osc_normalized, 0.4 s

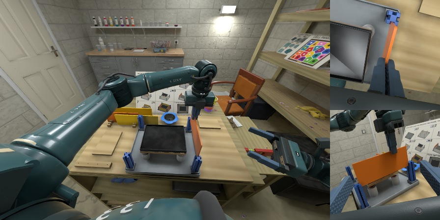R 436 -195 202, 24 97 7, 97 -24 0, 110. L 515 16 194, 0 0 -100, 26 -97 0, 3. Base. Head 18 38. Camera 111 27 530, 75 25 -62, 31 -95 0

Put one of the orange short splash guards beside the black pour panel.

[0.000, 0.000, 0.000, 0.000, 0.000, 0.000, -1.00, -0.001, -0.001, -0.188, 0.000, 0.000, 0.000, 1.00, 0.000, 0.000, 0.000, 0.000, 0.000]
